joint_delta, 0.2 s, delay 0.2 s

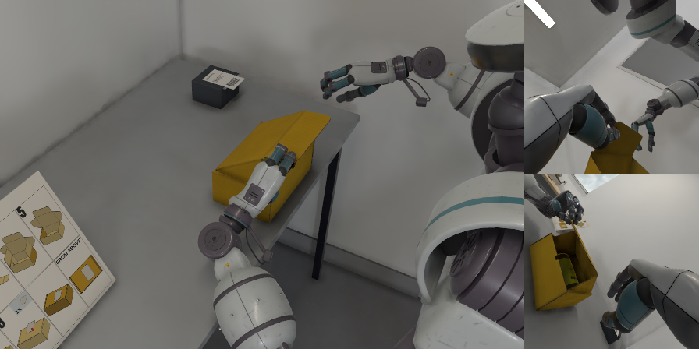R joints -12 46 42 125 -89 39 122, 536 -504 1001, 67 -2 -75, 59 62 51, 31, tips 21 32 153, 29 84 154, 6 84 155. L joints 38 12 -33 100 -45 58 73, 533 -184 1001, 5 -99 -9, 25 10 -96, 0, tips 25 -49 153, 29 -69 155, 6 -61 151. Torso joints 473. Base. Camera 156 753 1810, 32 -69 -65, -89 -45 4

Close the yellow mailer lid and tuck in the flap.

R500500500500500500500501t500500500i500500500m500501500 L525509486478497549407500t500464482i500530485m500501500 B500500500
